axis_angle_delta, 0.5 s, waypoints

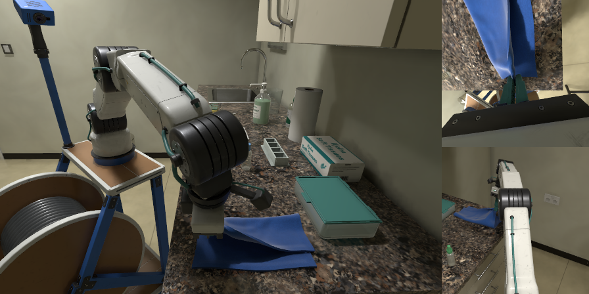R 104 -753 80, 24 23 -94, -70 -64 -33, 5. Camera -141 -991 415, 68 59 -43, 67 -75 2

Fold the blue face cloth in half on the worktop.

position: -3.3 0.8 -4.5; rotation: 0.67 -0.74 0.00 7.8; gripper: 0.6
